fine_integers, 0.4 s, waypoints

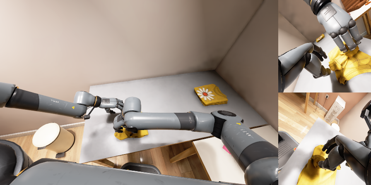R 330 109 887, 4 -26 -97, -14 96 -26, 37, tips 16 20 123, 26 73 125, 6 74 125, -15 74 121. L 436 179 889, 9 -26 -96, -29 91 -28, 37, tips 17 -20 123, 26 -74 124, 6 -74 125, -15 -74 121. Base. Camera 126 9 1487, 62 7 -78, 11 -99 0
32978,10870,88663,-2257,30839,-4088,3716,1643,1979,12349,2592,7319,12465,560,7370,12453,-1498,7388,12147,43622,17926,88908,-4744,30299,-4298,3703,1663,-2009,12341,2596,-7351,12449,560,-7372,12463,-1499,-7383,12104,0,0,0

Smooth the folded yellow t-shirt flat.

33411,7219,89954,-2049,31258,-1128,4474,1640,1596,12380,2610,7812,12467,560,7846,12456,-1508,7798,12048,44309,16642,90375,-4854,30851,-1555,4462,1659,-1614,12341,2612,-7820,12451,560,-7846,12466,-1514,-7848,12105,0,0,2
